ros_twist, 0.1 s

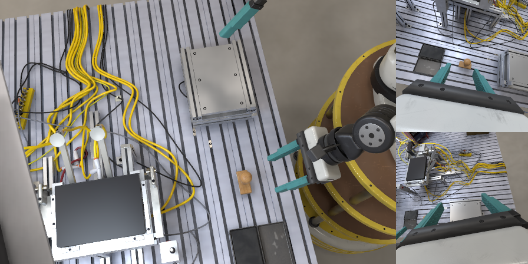R 609 -221 346, 57 8 -82, 14 -99 0, 109. L 519 102 152, 56 1 -83, 1 -100 0, 64. Camera 734 306 1037, -5 -35 -93, -99 16 -1

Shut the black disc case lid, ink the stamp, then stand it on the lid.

right_twist: {linear: {x: 0.000, y: 0.000, z: 0.000}, angular: {x: 0.00, y: 0.00, z: 0.00}}
right_gripper: {position: 0.109}
left_twist: {linear: {x: 0.035, y: -0.045, z: -0.083}, angular: {x: 0.01, y: -0.24, z: 0.00}}
left_gripper: {position: 0.062}
